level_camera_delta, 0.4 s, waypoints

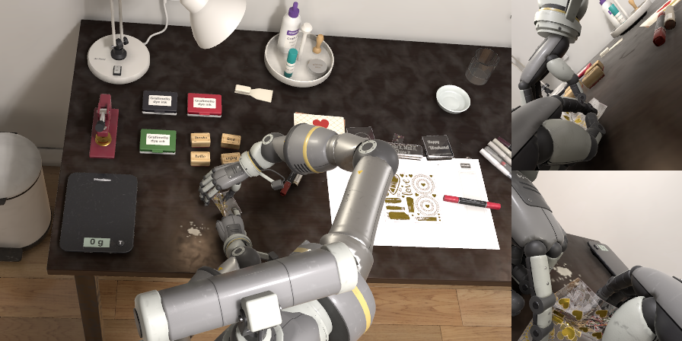R 98 1577 982, -28 95 -12, -87 -30 -38, 42, tips 13 12 105, 18 67 105, 3 67 105, -11 67 102, -23 69 92. L 142 1612 912, -6 94 34, 19 34 -92, 0, tips 27 -65 80, 24 -95 101, 5 -33 54, -8 -32 50, -18 -32 46. Camera 2360, 10 82 56, 99 -12 0

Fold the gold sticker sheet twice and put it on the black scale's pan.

R502497497502496496491t500508499i500496499m500498499r500495500l500495500 L499501500499500500500t500500500i499504501m499500500r500500500l500501501
